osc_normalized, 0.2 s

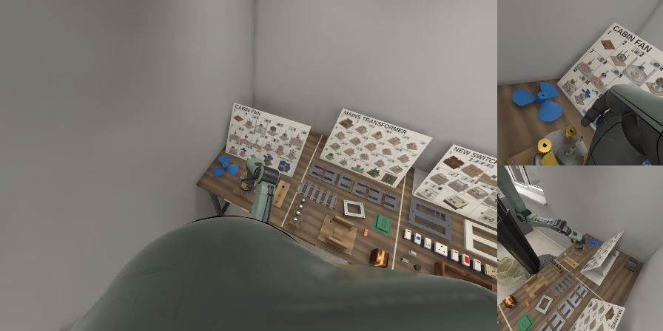R 567 -171 125, 6 15 -99, 98 -21 2, 60, tips 20 3 149, 20 110 150, 8 53 89, -14 49 80. Base. Head -17 57. Camera 97 -21 1001, 52 -16 -84, -30 -95 0

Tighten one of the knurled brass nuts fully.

[0.003, -0.036, 0.005, -0.042, -0.006, 0.112, 0.10, 0.001, 0.021, 0.000, 0.000, -0.038, 0.001, 0.000, 0.000, 0.000, 0.000, 0.000, 0.000, 0.000, 0.000, 0.000, 0.000, 0.000]
